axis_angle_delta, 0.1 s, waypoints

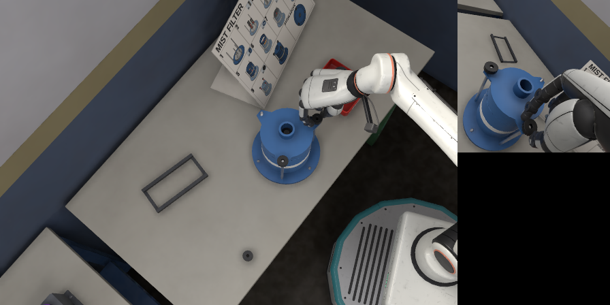R 503 -226 1054, 0 1 -100, 100 9 0, 0, tips 5 52 176, 38 82 179, 10 63 98, -14 59 88, -31 58 79. Camera 474 298 2308, 18 -27 -95, -95 -29 -9

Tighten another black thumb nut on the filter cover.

position: 0.0 -0.1 0.0; rotation: -0.81 0.04 0.58 0.6; thumb: 1.1 0.2 -0.1; index: -0.7 -0.4 -0.3; middle: 0.0 0.0 0.0; ring: 0.0 0.0 -0.1; little: 0.1 0.0 -0.1
